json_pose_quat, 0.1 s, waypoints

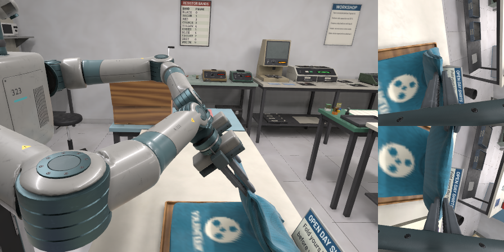R 771 -158 260, 65 0 -76, 76 1 65, 9. L 769 8 258, 65 0 -76, 76 0 65, 8. Base. Camera 589 -717 651, 3 94 -35, 100 -2 3
{"right": {"position": [0.771, -0.158, 0.260], "rotation": [0.242, 0.662, 0.666, 0.243], "gripper": 0.009}, "left": {"position": [0.769, 0.008, 0.258], "rotation": [0.243, 0.662, 0.666, 0.244], "gripper": 0.008}, "base": [0.000, 0.000, 0.000]}

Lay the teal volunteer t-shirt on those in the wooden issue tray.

{"right": {"position": [0.759, -0.158, 0.248], "rotation": [0.241, 0.663, 0.667, 0.242], "gripper": 0.008}, "left": {"position": [0.757, 0.008, 0.247], "rotation": [0.242, 0.663, 0.666, 0.243], "gripper": 0.005}, "base": [0.000, -0.001, 0.000]}
